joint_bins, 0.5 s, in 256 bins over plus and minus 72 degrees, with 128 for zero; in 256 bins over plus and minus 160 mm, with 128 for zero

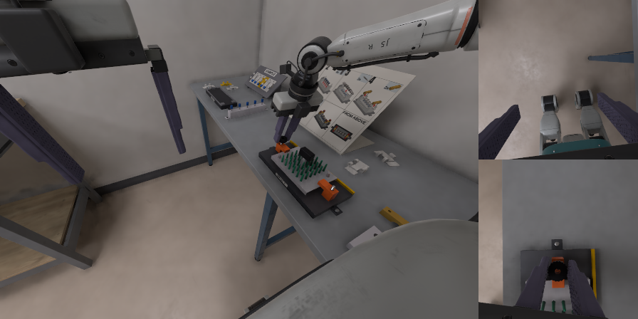R joints -33 129 25 101 -67 62 -142, 497 -374 80, 21 -3 -98, -16 -99 0, 31. L joints 111 14 -68 90 -67 115 -94, 371 31 249, 0 0 -100, 0 -100 0, 128. Torso joints 281. Base. Head -26 43. Camera 144 -36 405, 66 -32 -68, -44 -90 0

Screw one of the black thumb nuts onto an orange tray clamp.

128 137 124 128 130 127 165 0 128 128 128 128 128 128 128 255 128 128 128 128 128 128
